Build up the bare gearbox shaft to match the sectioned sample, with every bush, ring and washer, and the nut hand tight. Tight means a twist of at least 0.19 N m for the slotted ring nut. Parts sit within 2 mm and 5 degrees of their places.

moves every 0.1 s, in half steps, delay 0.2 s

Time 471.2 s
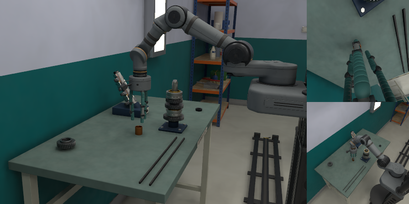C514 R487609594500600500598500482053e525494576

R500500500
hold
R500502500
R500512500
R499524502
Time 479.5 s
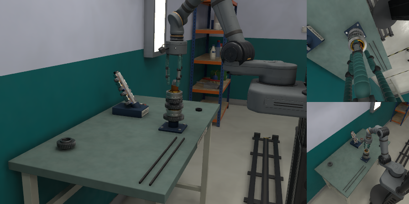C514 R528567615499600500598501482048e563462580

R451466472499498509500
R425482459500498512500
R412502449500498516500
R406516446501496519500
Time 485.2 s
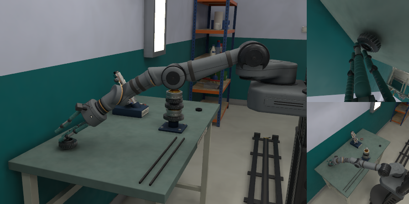C514 R409614550420560502560580498031e521547538

R571508497499500465500
R574510496498500464500e476406521
R575510497498500464500e485428519
R579512499499500462500e493454512
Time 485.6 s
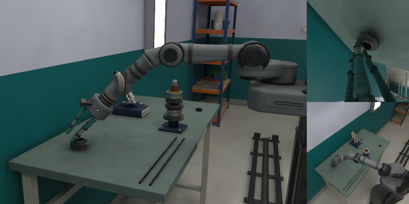C514 R421614550435576502576565498031e517525539

R576512500499500462500
R572512500499500462500
R564512500498500467500
R556510500498500471500
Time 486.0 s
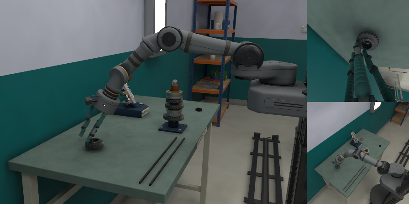C514 R436614549455589501589545498031e516513541

R548508497500502477500
R532506497500502484500
R520504498499500490500
R510496499
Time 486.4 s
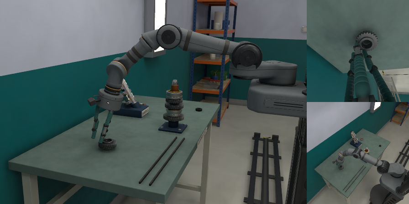C514 R448616549474597501597526498031e515512542

R503488499498500499537
R508478498500500496500
R522472499500500488500
R533478498499500481500
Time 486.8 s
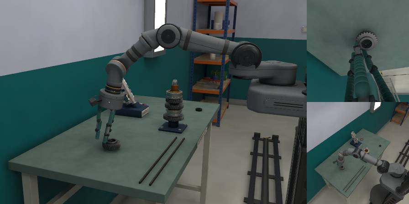C514 R451615549479598500598521497031e515511543

R534486501499500478500
R528494500500500479500
R519498499501500482500
R510500499500500488500
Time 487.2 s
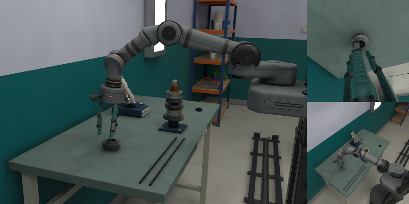C514 R457610549491600500600509497060e515509543

hold
hold
hold
R500518500
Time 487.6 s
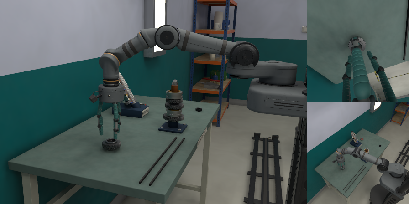C514 R459610549500600500600500497068e513512544

R500536500
R498534499
R498524499
hold
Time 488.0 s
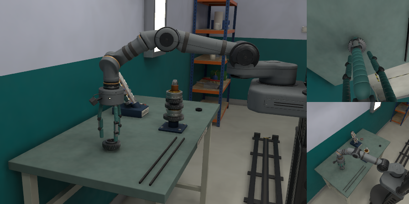C514 R459614549500600500600500497068e513515544

hold
R500500500
R500500500500500500473
R500500500
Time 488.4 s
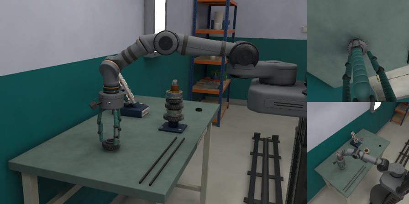C514 R459617549500600500600500497068e512517544

hold
hold
hold
hold
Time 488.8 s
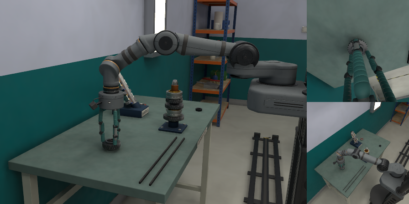C514 R459617549500600500600500497052e512517544

hold
hold
hold
hold
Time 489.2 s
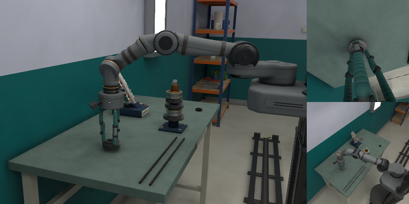C514 R459617549499600500600501497049e512517544

R503482499
R507462504
R519438520
R536424537
R550420550
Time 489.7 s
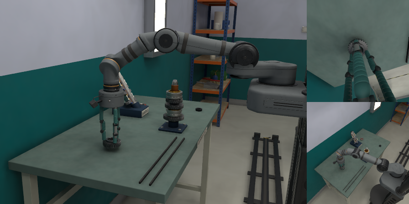C514 R460614549500600500600500497049e513514544

R560426556
R564430558
R565432559
R564432560
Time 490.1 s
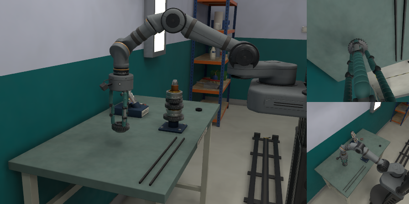C514 R470598559499600500600501497049e521495549

R563432562
R563432562
R563432562
R566432561
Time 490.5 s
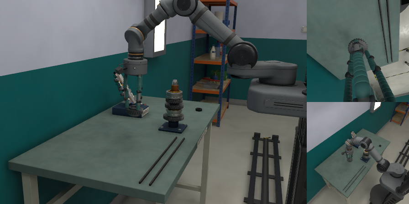C514 R484584572499600500600501497049e533480555

R566432561
R565434563
R562434564
R561434566
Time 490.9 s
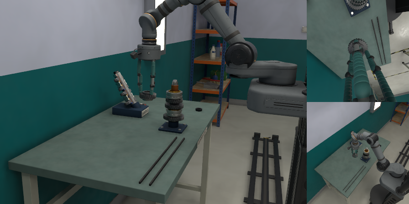C514 R498570585499600500600501497049e545470560

R563434567
R564440565
R563448559
R559462555
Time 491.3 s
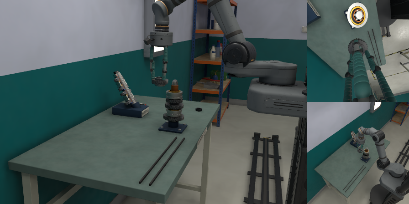C514 R511557599499600500600501497049e557463565

R551478548
R542500540
R533516531
R518520517
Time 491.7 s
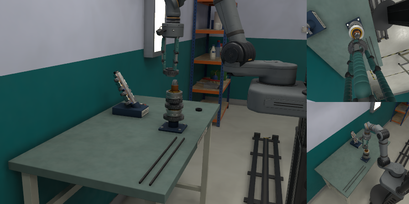C514 R524549611499600500600501497049e565461570

R506516506
R502506501
R501500498
hold
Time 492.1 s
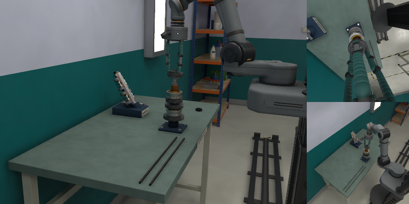C514 R528553615500600500600500497049e565461572

hold
R500512500
R499530502
R500532500
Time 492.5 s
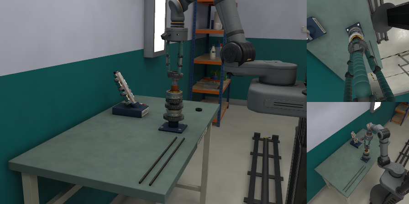C514 R528554615499600500600501497049e565461572

R500522500
R500512500
R501508498
hold
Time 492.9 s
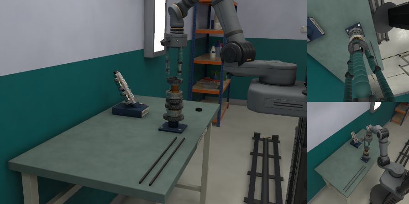C514 R528561615500600500600500497049e564462574

hold
R501500498
R502494497
R503492495505500503500
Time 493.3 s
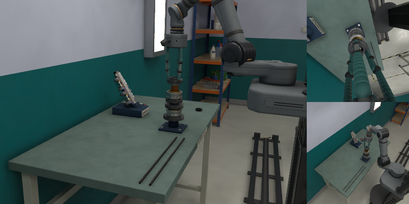C514 R528561615500600500600500497049e563462574

R507492492508500507500
R506494494506500506500
R503498499
R499500502
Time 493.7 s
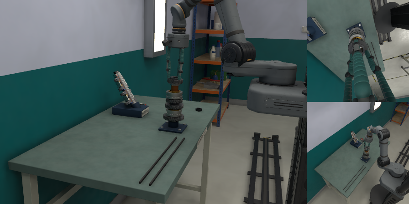C514 R529560614496600504600504497049e565461571

R499500502
R499498502
R498496503
R495496504
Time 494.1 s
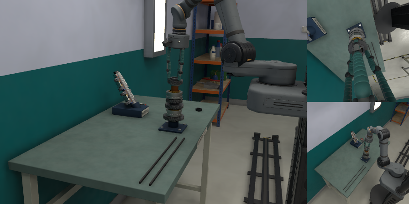C514 R529561614496600504600504497049e566461571

R496498502
R496500502500500500500
R497504501498500499500
hold
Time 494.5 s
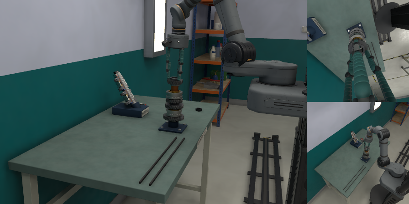C514 R529561615497600503600503497049e565461572

hold
hold
R500498500498498499500
R500502500495498497500
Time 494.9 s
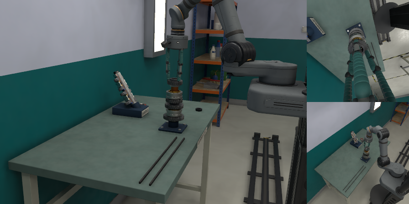C514 R528562615498600502600502497049e564462573

R499516502497500498500
R498526499
R498524499
R498518499
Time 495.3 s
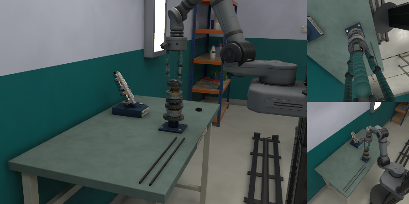C514 R528565615500600500600500498049e562463575

R500514500e491510499
R500510500e494508499
hold
R500498500
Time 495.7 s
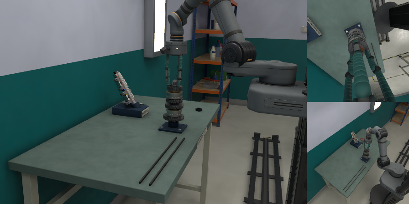C514 R528570615500600500600500498049e560465576

hold
hold
R500502500500500500515
R500502500500500500514
hold
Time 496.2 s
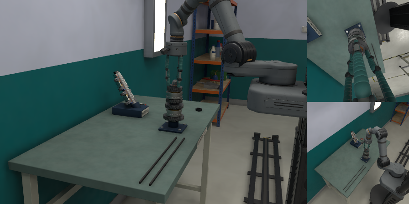C514 R528570615500600500600500498049e560465576

hold
hold
hold
hold
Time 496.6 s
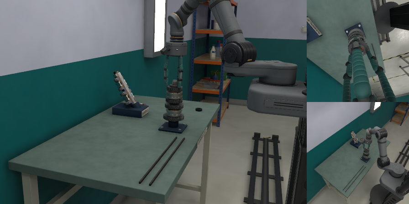C514 R528570615499600500600501498064e560465576

hold
R500480500
R500460500500500500474
R500450500
R501454498
R500466500
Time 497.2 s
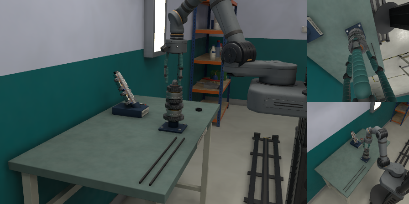C514 R528566615499600501600501498062e562464575

R500480500
R500492500
hold
R500500500
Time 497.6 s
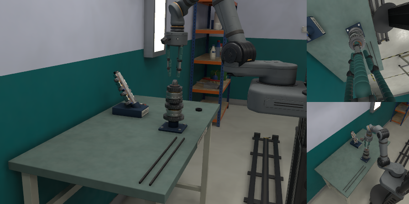C514 R528558615499600501600501498038e564462573

hold
B500499500
B500493500
B500482500
B500469500
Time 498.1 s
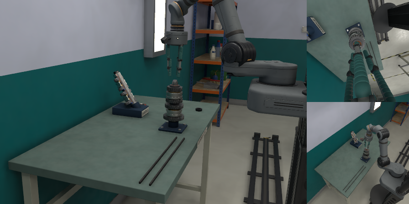C514 R528558615500600501600500498038e564462573

B500457500
B500448500
B500442500
B500438500
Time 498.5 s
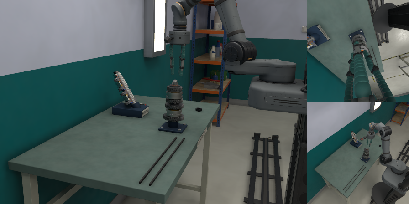C514 R534558629500600501600500498037e568462584

B500437500
B500439500
B500444500
B500451500
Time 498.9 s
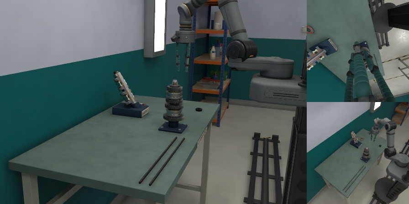C514 R543558655499600500600501498038e578462609

B500460500
B500471500
B500483500
hold
